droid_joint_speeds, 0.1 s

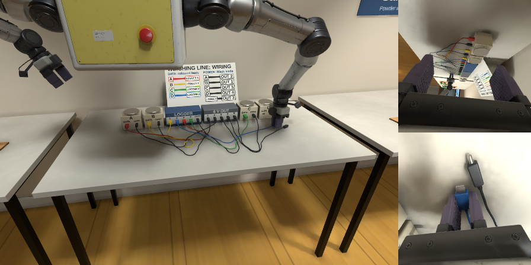R joints 48 72 -100 78 86 -39 75, 350 -579 760, 0 0 -100, -91 -40 0, 17. L joints 39 111 -76 139 104 -38 -66, 223 384 1029, 8 -46 -88, 99 17 0, 94. Torso joints 431. Base. Camera -706 -210 1270, 88 3 -47, 2 -100 -2

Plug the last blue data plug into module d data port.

[0.04, 0.07, 0.01, 0.11, -0.06, -0.05, -0.02, 1.00, 0.00, 0.00, 0.00, 0.00, 0.00, 0.00, 0.00, 0.00, 0.000, 0.000, 0.000, 0.00]
